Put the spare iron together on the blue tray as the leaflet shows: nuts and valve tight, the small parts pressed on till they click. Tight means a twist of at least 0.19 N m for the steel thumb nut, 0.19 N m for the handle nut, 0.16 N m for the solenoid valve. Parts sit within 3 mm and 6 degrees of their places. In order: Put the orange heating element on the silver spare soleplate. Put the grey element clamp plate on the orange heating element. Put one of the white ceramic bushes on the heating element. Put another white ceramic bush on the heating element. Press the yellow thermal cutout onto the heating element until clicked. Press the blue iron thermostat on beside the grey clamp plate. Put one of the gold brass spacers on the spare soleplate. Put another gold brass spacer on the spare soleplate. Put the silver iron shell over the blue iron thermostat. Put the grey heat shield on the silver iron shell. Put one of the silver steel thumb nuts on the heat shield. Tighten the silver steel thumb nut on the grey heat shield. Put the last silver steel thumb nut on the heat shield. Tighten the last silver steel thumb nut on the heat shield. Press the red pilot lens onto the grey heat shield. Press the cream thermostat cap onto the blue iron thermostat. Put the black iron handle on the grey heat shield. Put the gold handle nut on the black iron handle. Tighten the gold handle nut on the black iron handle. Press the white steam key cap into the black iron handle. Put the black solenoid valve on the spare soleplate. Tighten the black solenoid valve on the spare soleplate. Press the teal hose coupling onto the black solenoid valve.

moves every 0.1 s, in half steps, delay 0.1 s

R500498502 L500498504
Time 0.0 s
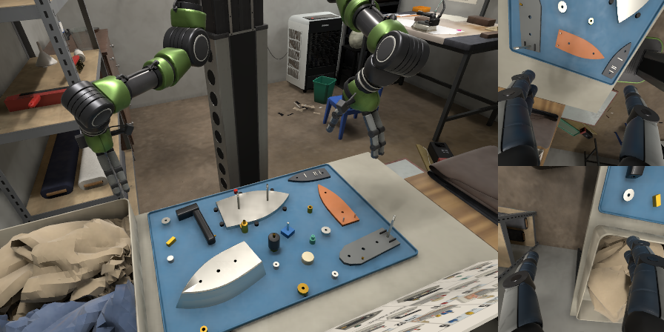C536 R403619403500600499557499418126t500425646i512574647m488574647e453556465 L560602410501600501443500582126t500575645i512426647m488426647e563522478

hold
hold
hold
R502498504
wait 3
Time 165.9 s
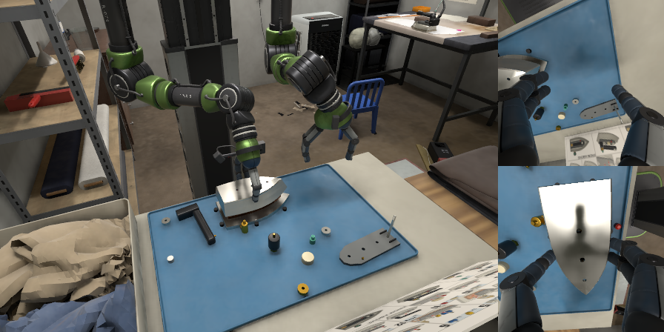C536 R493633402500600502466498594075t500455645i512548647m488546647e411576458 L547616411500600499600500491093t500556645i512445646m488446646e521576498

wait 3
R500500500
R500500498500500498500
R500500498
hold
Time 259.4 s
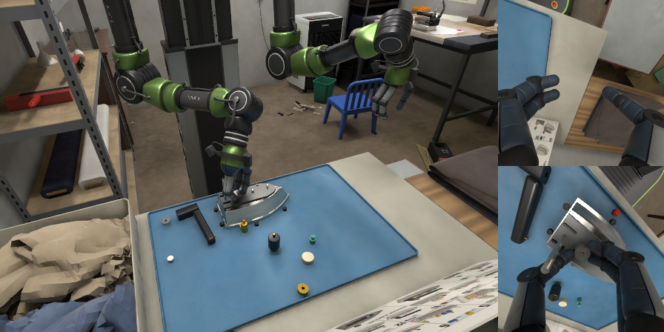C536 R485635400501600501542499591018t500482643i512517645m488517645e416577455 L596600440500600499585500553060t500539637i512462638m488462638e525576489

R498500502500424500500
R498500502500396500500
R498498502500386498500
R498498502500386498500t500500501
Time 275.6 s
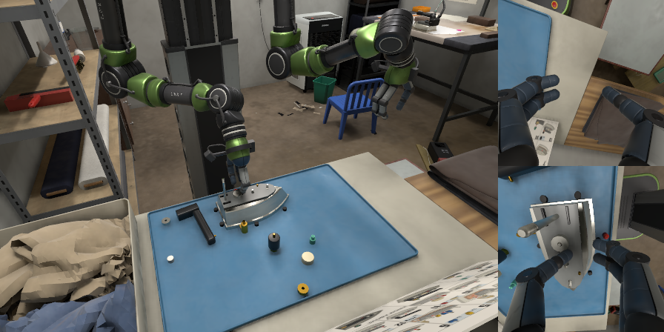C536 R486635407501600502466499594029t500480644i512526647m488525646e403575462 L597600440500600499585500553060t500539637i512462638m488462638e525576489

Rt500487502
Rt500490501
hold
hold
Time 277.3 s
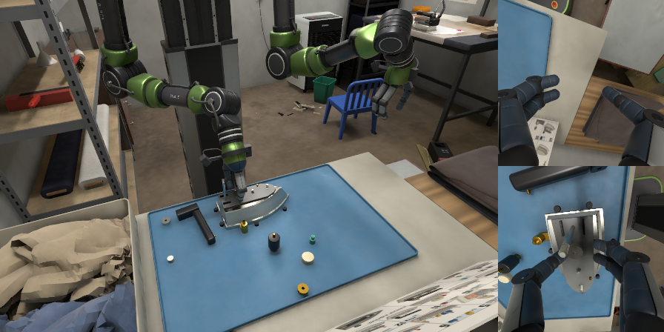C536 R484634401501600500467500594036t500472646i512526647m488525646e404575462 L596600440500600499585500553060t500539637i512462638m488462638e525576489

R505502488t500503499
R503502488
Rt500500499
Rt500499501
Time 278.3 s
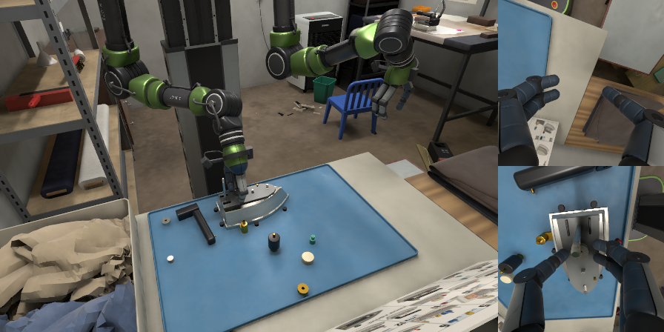C536 R485635400500600501459499591032t500475646i512524647m488524647e406575462 L596600440500600499585500553060t500539637i512462638m488462638e525576489

R498500502500450500500t500502499i500499499m500500501
R500502502498472500500t500506498i500495499m500496499
Rt500501500i500499500m500498500
R498502502500498500500
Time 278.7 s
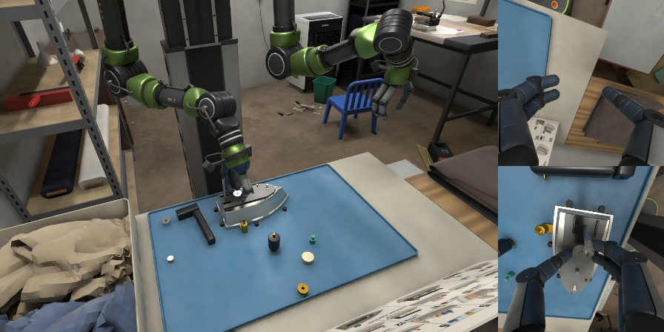C536 R485635400500600500444500583024t500480645i512520646m488521646e405575464 L596600440500600499585500553060t500539637i512462638m488462638e525576489

hold
hold
hold
hold
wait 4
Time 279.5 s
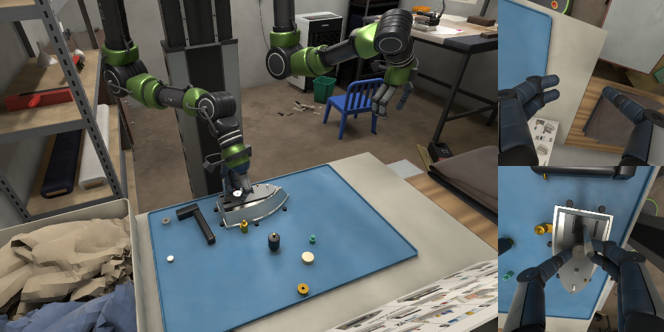C536 R485635400500600501443499582025t500478646i512521647m488521647e405575464 L596600440500600499585500553060t500539637i512462638m488462638e525576489

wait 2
R498498498
R499496494
hold
R500496498
hold
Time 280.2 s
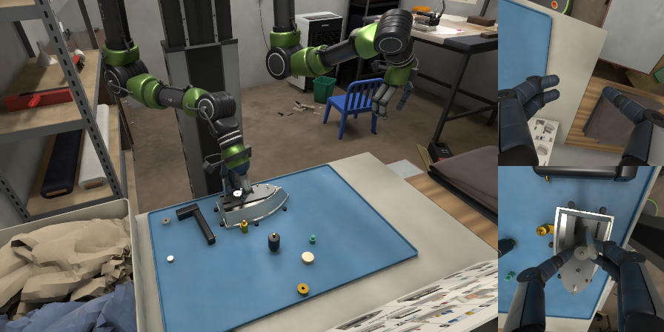C536 R485635399500600501444499583025t500478646i512521647m488521647e405575464 L596600440500600499585500553060t500539637i512462638m488462638e525576489

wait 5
R498500500t500502499i500499499m500498499
R498502502t500507498i500495499m500494498
Rt500503499i500499500m500497499
Rt500507498i500495499m500494499
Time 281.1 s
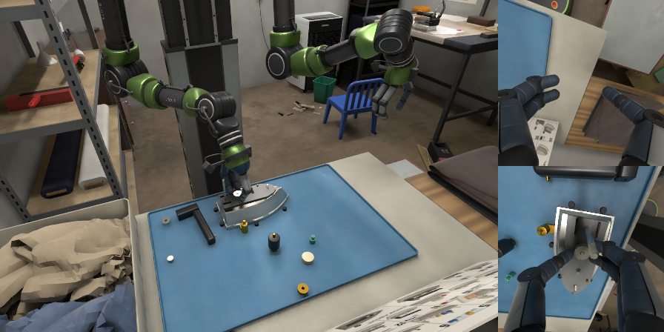C536 R485635399500600501443500583018t500482644i512518646m488517646e405575464 L596600440500600499585500553060t500539637i512462638m488462638e525576489

Rt500508497i500493498m500493498
Ri500494498m500494498
Rt500507498m500495499
Rt500508498i500494499
Rt500515494i500489496m500489496
Rt500520491i500484494m500485494
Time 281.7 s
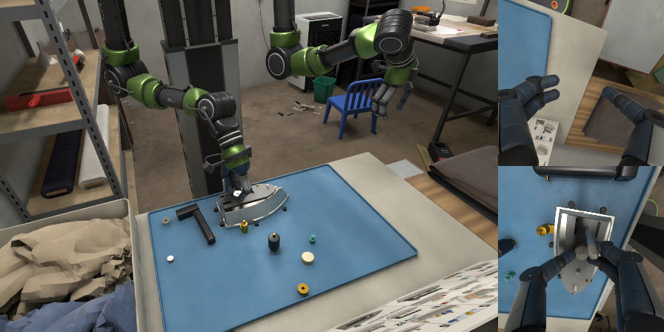C536 R485635399500600501443500582014t500484644i512516646m488515646e405575464 L596600440500600499585500553060t500539637i512462638m488462638e525576489

Rt500520490
Rt500521490i500484493m500484493
Ri500484494
hold
hold
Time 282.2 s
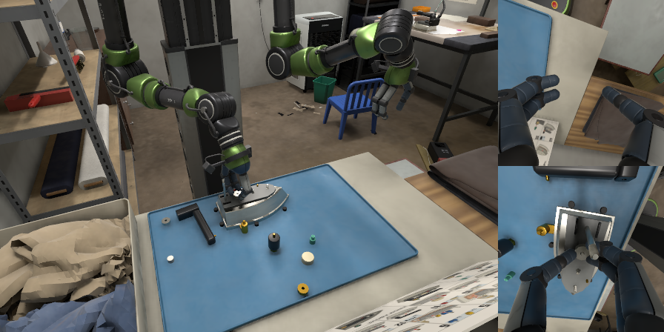C536 R485635399500600501443499582012t500485644i512515645m488514645e405575464 L596600440500600499585500553060t500539637i512462638m488462638e525576489

R498500500500522498500
R498500500500546498500
R496500500498564500500
R496500500498568500500
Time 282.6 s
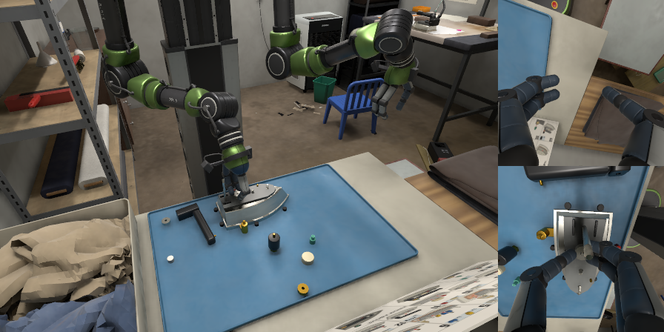C536 R485635399501600501462499592012t500485644i512515645m488514645e406575462 L596600440500600499585500553060t500539637i512462638m488462638e525576489

R496500502498570500500
R496500502500570500500
R496500502500570500500
R496500502500570500500
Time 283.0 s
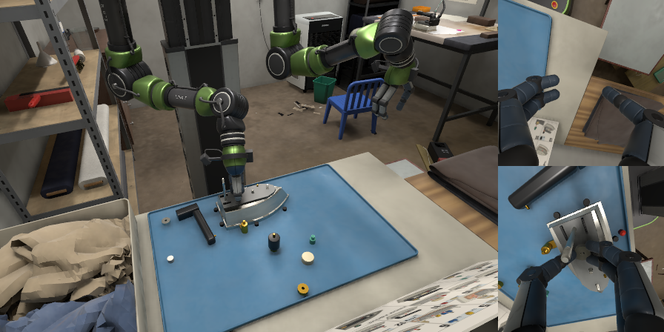C536 R485635399501600500508500600013t500485644i512515645m488514645e410576459 L596600440500600499585500553060t500539637i512462638m488462638e525576489

R496500502500570500500
R496502504500566500500
R498502502500546500500
hold
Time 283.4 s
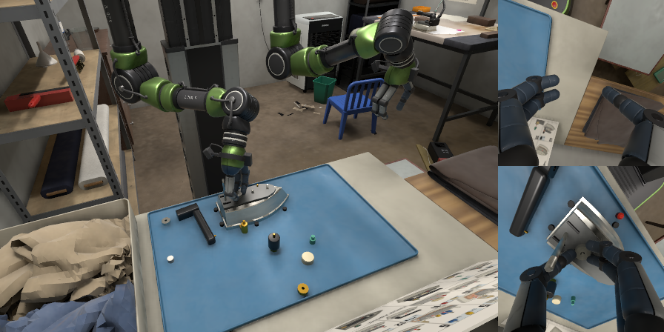C536 R484635399501600500541500591013t500485644i512515645m488515646e415576456 L596600440500600499585500553060t500539637i512462638m488462638e525576489

hold
hold
Rt500515494i500489496m500486495
R500500502500500500500t500505498i500496499m500495499
Rt500499500i500501500m500501500
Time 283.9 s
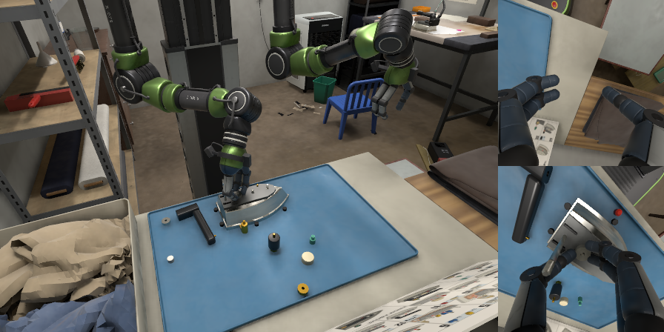C536 R484635399501600500543500590015t500483644i512515646m488517646e416577456 L596600440500600499585500553060t500539637i512462638m488462638e525576489

Rt500498500i500503500m500502500
Rt500498500i500503500
hold
Ri500502500m500501500
Rt500499500
Ri500502500m500502500
Rt500498501i500502501
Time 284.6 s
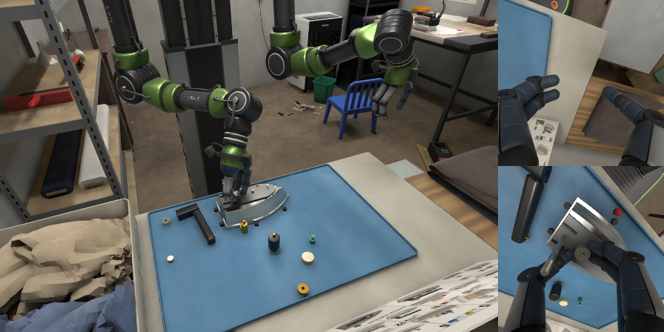C536 R485635399501600500543500590023t500480645i512520646m488520646e416577456 L596600440500600499585500553060t500539637i512462638m488462638e525576489

hold
Rm500501501
R498500502500496500500
R498502502500466500500t500499500
R498502500500428500500
R498502500500398500500
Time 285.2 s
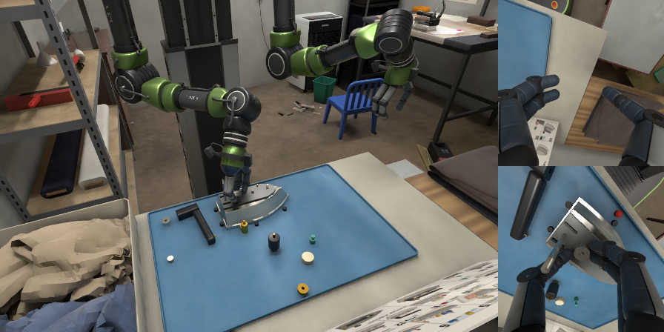C536 R485635399501600501519499598025t500479645i512521646m488520646e413576457 L596600440500600499585500553060t500539637i512462638m488462638e525576489

R498502502498386500500m500501500
R498502502498384500500
R500502502498388500500
R500502500498420498500
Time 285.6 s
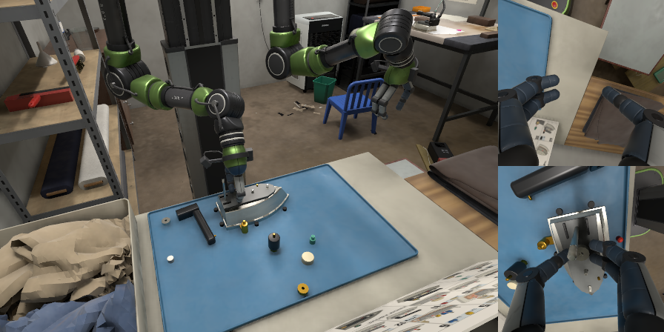C536 R484635399499600501453499588025t500479645i512520646m488520646e406575462 L596600440500600499585500553060t500539637i512462638m488462638e525576489

R500502500498456498500
hold
hold
hold
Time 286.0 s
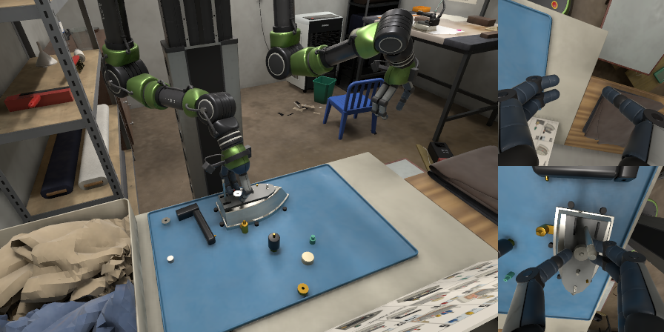C536 R485635399500600501443499582025t500478645i512520646m488521646e405575464 L596600440500600499585500553060t500539637i512462638m488462638e525576489

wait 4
Rt500503500i500498500m500497500
R500500500t500507498i500494498m500494498
Rt500516494i500487496m500487496
Rt500521491i500483494m500483494
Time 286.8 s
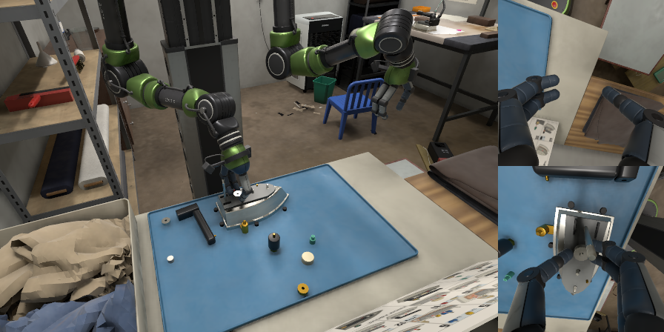C536 R485635399500600501443499582018t500482644i512517646m488517645e405575464 L596600440500600499585500553060t500539637i512462638m488462638e525576489

Rt500514494i500489496m500490496
Rt500507498i500494499m500494499
Rt500505498i500495499m500496499
Rt500507498i500494499m500495499
Rt500515494i500488496m500488496
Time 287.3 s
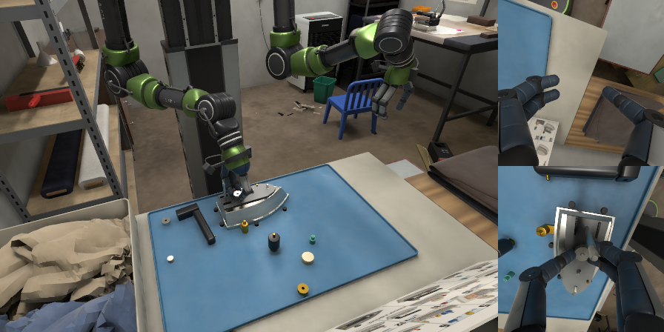C536 R485635399500600501443499582013t500485643i512514645m488514645e405575464 L596600440500600499585500553060t500539637i512462638m488462638e525576489

Rt500519491i500484493m500485494
Rt500520491i500484493m500484494
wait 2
R500498502500524498500
R500498500500548498500
R500496500498564498500
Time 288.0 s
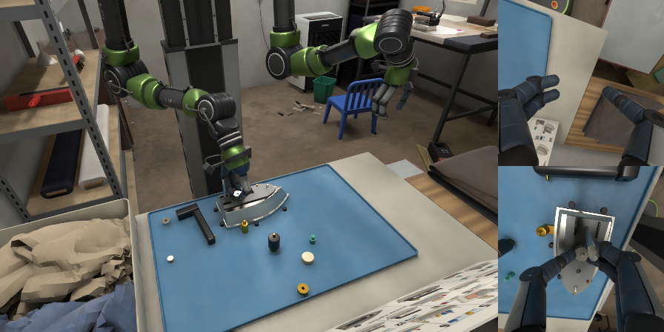C536 R485635399501600501448499586013t500484644i512514645m488515645e405575463 L596600440500600499585500553060t500539637i512462638m488462638e525576489

R500496500498570500500
R500496502500570500500t500518492i500488496m500484493
R502496502500570500500
R502496502500570500500i500491497m500481492
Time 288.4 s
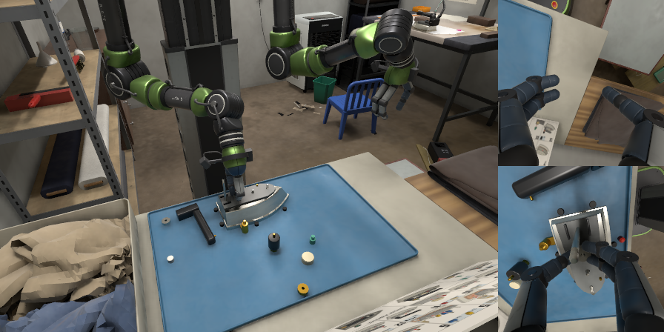C536 R484635399501600501486499599008t500487643i512509644m488515646e409576460 L596600440500600499585500553060t500539637i512462638m488462638e525576489

R504496502498570500500
R502494502500572500500
R502494502500568500500
R504494502500548500500t500515493i500492496m500485494
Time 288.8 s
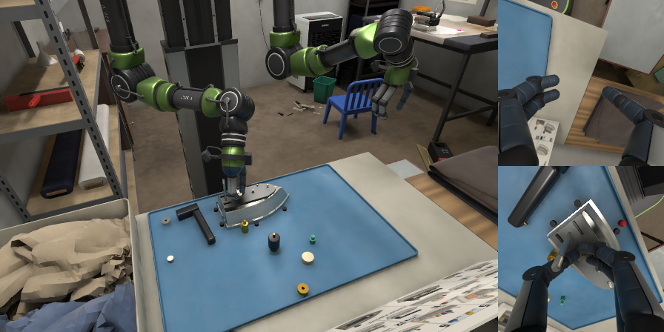C536 R484635399501600500533499594002t500490642i512505643m488514646e414576456 L596600440500600499585500553060t500539637i512462638m488462638e525576489

Rt500513494i500495497m500483494
Rt500511496m500483494
Rt500509497
Rt500508497i500499499
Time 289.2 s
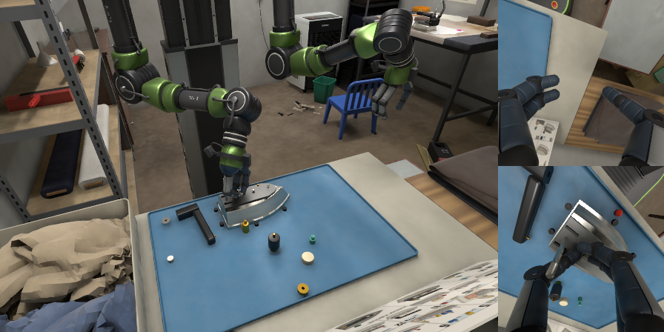C536 R484635399501600500542500591000t500492641i512503642m488516647e416576456 L596600440500600499585500553060t500539637i512462638m488462638e525576489

R500500502t500505498i500501501m500484494
Rt500501500i500505502m500488496
Rt500499501i500506502m500490496
Rt500498501m500491497
Rt500500501m500492498
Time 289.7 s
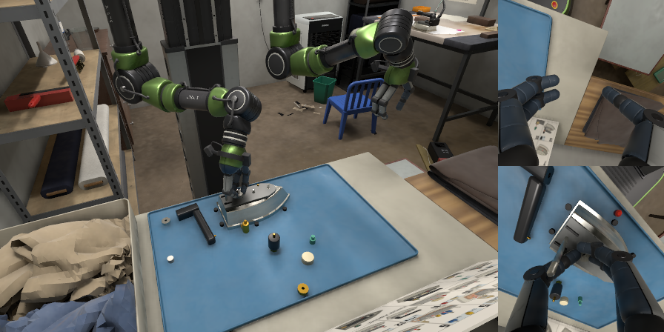C536 R484634399501600500543500591005t500490642i512503643m488520648e415576456 L596600440500600499585500553060t500539637i512462638m488462638e525576489

Rt500501500i500502501m500496499
Rt500501500i500501500m500499500
Rt500499499i500502500m500500499
Rt500498500i500503500m500501499
Rt500497500i500505500m500502499
Rt500492502i500514503m500502499
Rt500490503i500519505m500501499
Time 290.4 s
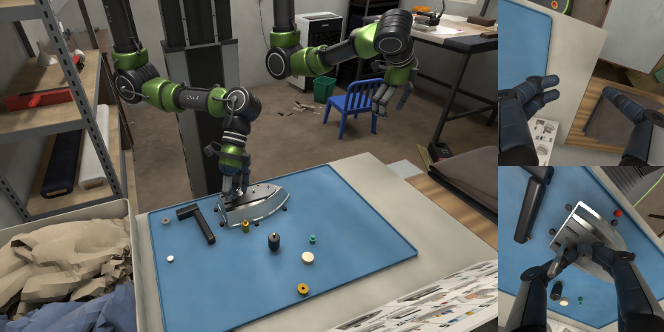C536 R484635399501600500543500590010t500486642i512505642m488523648e415577456 L596600440500600499585500553060t500539637i512462638m488462638e525576489

Rt500493503i500514504m500498499
Ri500509503
Ri500503501
Rt500497501i500501500
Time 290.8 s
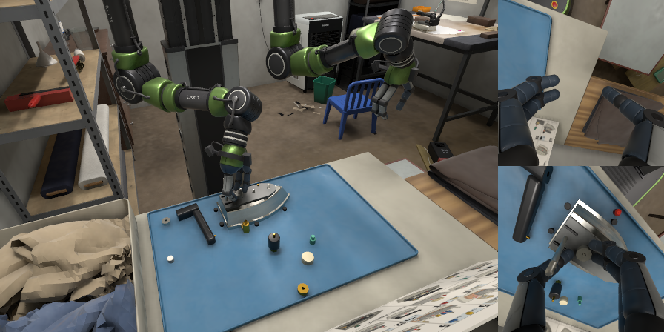C536 R485635399501600500542500591024t500481645i512522647m488522647e416577456 L596600440500600499585500553060t500539637i512462638m488462638e525576489

Ri500499500m500499500
hold
R498502500500498500500
R500502500500470500500
R504502500500426500500
R504502500500392500500
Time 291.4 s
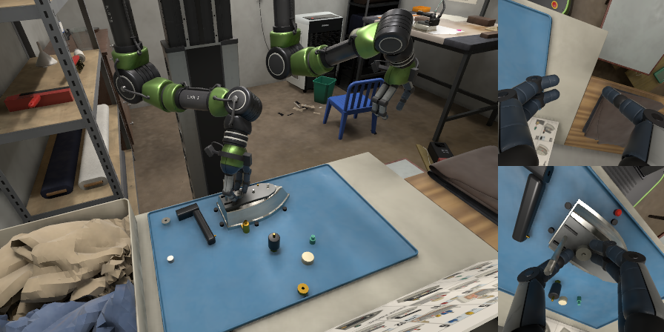C536 R485635399501600500534500594025t500479645i512521647m488521647e414576457 L596600440500600499585500553060t500539637i512462638m488462638e525576489

R502498500500376498500
R500498500498402498500
R500498498498444498500
hold
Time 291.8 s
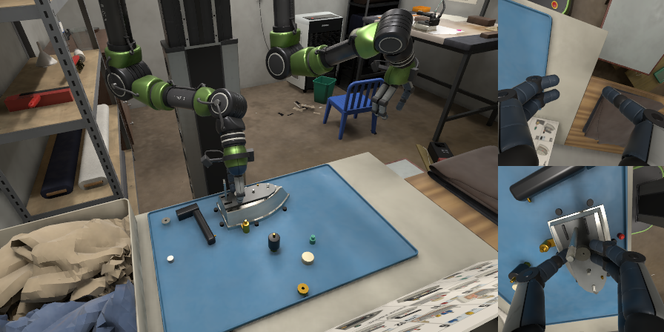C536 R485635399500600501470499596026t500478645i512521647m488521647e407576461 L596600440500600499585500553060t500539637i512462638m488462638e525576489

hold
hold
Rt500498500i500502500m500502500
Rt500495500i500505500m500505500
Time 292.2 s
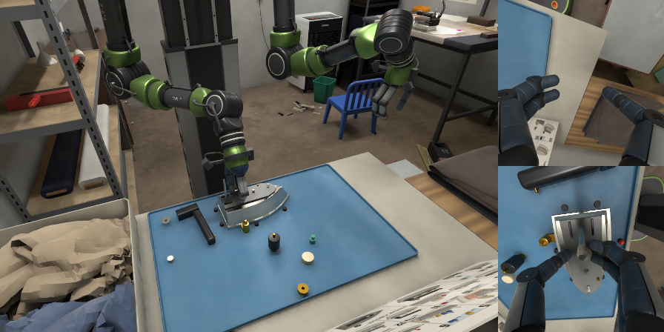C536 R485635398501600501466500594026t500478645i512521647m488521647e407576461 L596600440500600499585500553060t500539637i512462638m488462638e525576489

hold
hold
hold
R497498510
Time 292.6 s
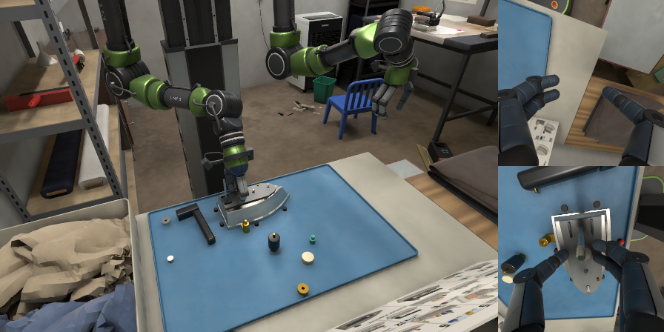C536 R485635398501600501467500594036t500473645i512526647m488526647e407576461 L596600440500600499585500553060t500539637i512462638m488462638e525576489

R492498517
R492498519
R495498514
hold
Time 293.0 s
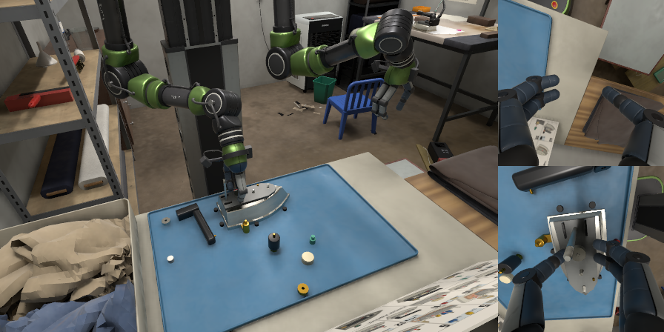C536 R484635401501600500467500594036t500473645i512526647m488526647e405575462 L596600440500600499585500553060t500539637i512462638m488462638e525576489

hold
hold
R498498502
R493498505
R487498507
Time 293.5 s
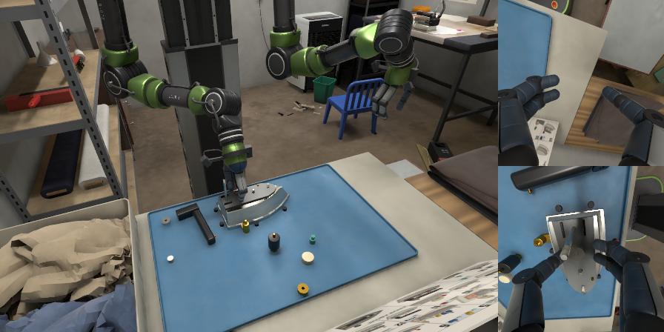C536 R484634401501600501467500594036t500472645i512526647m488526647e405575462 L596600440500600499585500553060t500539637i512462638m488462638e525576489

R485498509
R483498508
R485500511t500502500
R485500511
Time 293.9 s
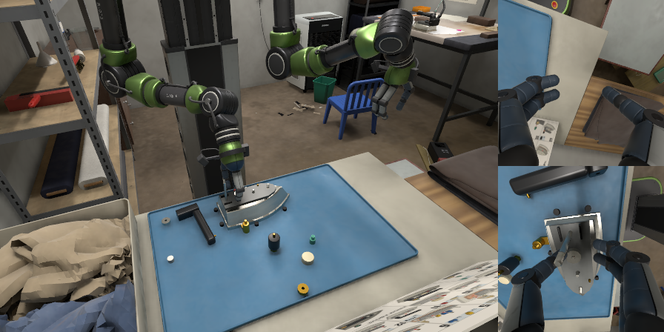C536 R482634402501600500467500594039t500470646i512526647m488526647e402575464 L596600440500600499585500553060t500539637i512462638m488462638e525576489

R485500513t500505499
R485500515
R485500515t500508499
R486500517t500509498
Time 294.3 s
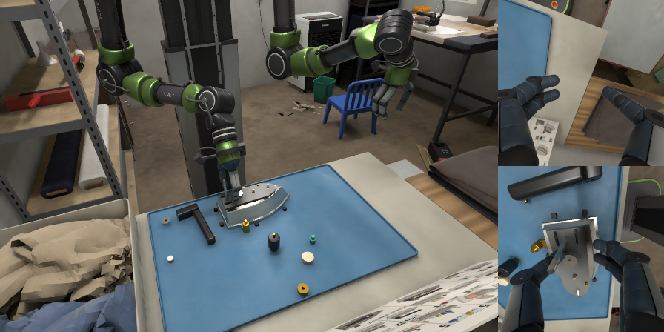C536 R479634404501600500467500594039t500470646i512526647m488526647e400574465 L596600440500600499585500553060t500539637i512462638m488462638e525576489

R493500515t500509498
R496500518500498500500t500508498
R498500518t500508498
R498498518
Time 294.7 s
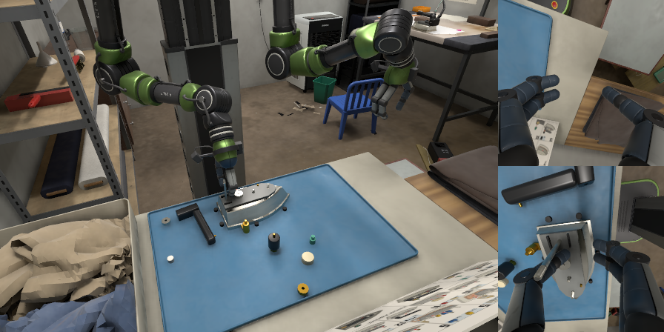C536 R478634406501600500466500594032t500477644i512526647m488526647e398574466 L596600440500600499585500553060t500539637i512462638m488462638e525576489

R499500516t500501500
R501498514t500497501
R503498512t500495502
R507498513t500495501
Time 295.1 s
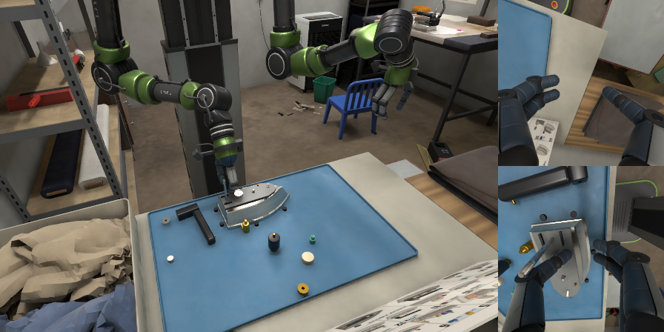C536 R479634408501600500466500594033t500476645i512526647m488526647e397573466 L596600440500600499585500553060t500539637i512462638m488462638e525576489

R507498513
R509498513
R509498511
R511498507
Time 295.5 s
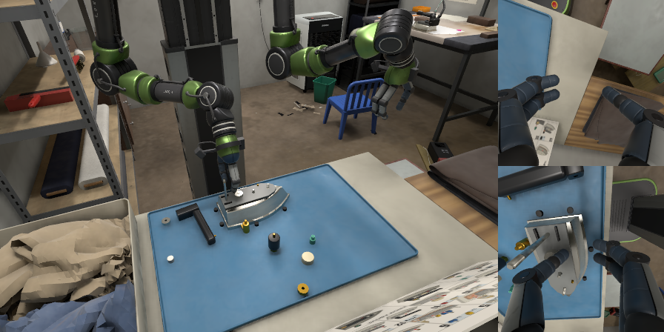C536 R480634411501600500466500594036t500473645i512526647m488526647e397573464 L596600440500600499585500553060t500539637i512462638m488462638e525576489

R512500505
R514500505
R512500505
R512498503
